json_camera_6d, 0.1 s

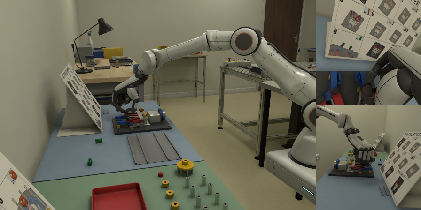R -155 40 1303, 1 97 24, -92 -9 37, 0, tips 25 52 154, 26 80 156, 9 64 89, -14 60 80, -31 60 72. Base. Camera 1264, -2 -96 -28
{"arm": {"position": [-0.155, 0.040, 1.303], "rotation": [-0.381, 0.228, -0.896, -0.924, -0.086, 0.372], "gripper": 0.000, "thumb": [0.025, 0.052, 0.154], "index": [0.026, 0.080, 0.156], "middle": [0.009, 0.064, 0.089], "ring": [-0.014, 0.060, 0.080], "little": [-0.031, 0.060, 0.072]}, "base": [0.000, 0.000, 0.000]}

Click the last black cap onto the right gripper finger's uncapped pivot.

{"arm": {"position": [-0.155, 0.041, 1.302], "rotation": [-0.381, 0.228, -0.896, -0.924, -0.086, 0.371], "gripper": 0.000, "thumb": [0.026, 0.059, 0.151], "index": [0.028, 0.072, 0.152], "middle": [0.009, 0.064, 0.089], "ring": [-0.015, 0.061, 0.080], "little": [-0.030, 0.059, 0.073]}, "base": [0.000, 0.000, 0.000]}
